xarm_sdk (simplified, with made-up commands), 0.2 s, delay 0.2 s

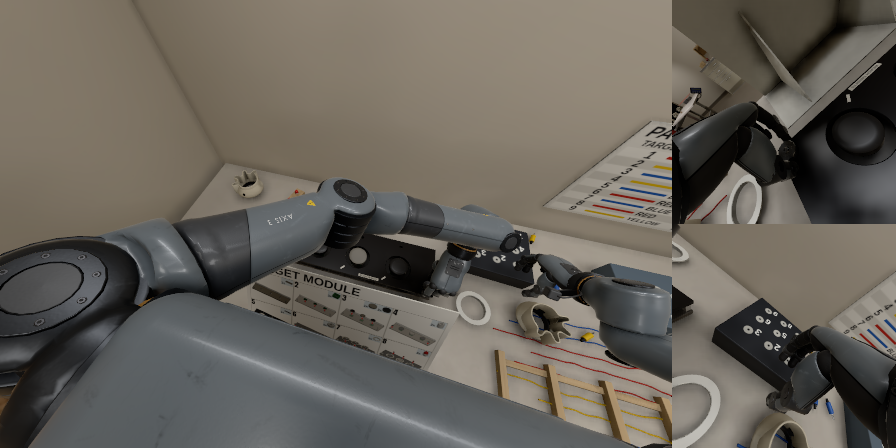R 451 -399 106, 0 1 -100, 100 2 0, 52, tips 17 12 124, 27 81 124, 6 81 125, -13 40 67. L 380 -175 57, 0 0 -100, 99 -12 0, 17, tips 17 -23 123, 25 -68 125, 6 -45 63, -14 -43 56. Base. Head 17 57. Camera 117 20 685, 52 16 -84, 29 -96 0
right.set_servo_cartesian([451.0, -399.3, 106.4, 180.0, -0.4, 91.4])
right.set_gripper_position(461)
right.move_thumb(17.1, 12.5, 123.7)
right.move_index(26.7, 80.9, 124.4)
right.move_middle(5.6, 81.2, 124.6)
right.move_ring(-13.1, 40.3, 67.2)
left.set_servo_cartesian([379.7, -174.9, 56.6, -179.9, 0.1, 83.2])
left.set_gripper_position(151)
left.move_thumb(17.2, -23.1, 123.2)
left.move_index(25.5, -68.4, 125.1)
left.move_middle(5.6, -44.9, 63.1)
left.move_ring(-13.6, -43.3, 56.1)
base.move(0.0, 0.0, 0.0)
head.move(17.2, 57.3)

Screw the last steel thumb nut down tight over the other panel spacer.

right.set_servo_cartesian([450.8, -399.1, 106.4, 180.0, -0.4, 91.4])
right.set_gripper_position(456)
right.move_thumb(17.2, 12.6, 123.7)
right.move_index(26.6, 80.6, 124.1)
right.move_middle(5.6, 81.3, 124.6)
right.move_ring(-13.1, 40.3, 67.5)
left.set_servo_cartesian([379.4, -175.2, 56.6, -179.9, 0.1, 83.1])
left.set_gripper_position(204)
left.move_thumb(17.2, -18.6, 123.2)
left.move_index(26.5, -73.4, 125.1)
left.move_middle(5.6, -42.6, 72.6)
left.move_ring(-13.5, -41.4, 62.6)
base.move(0.0, 0.1, 0.0)
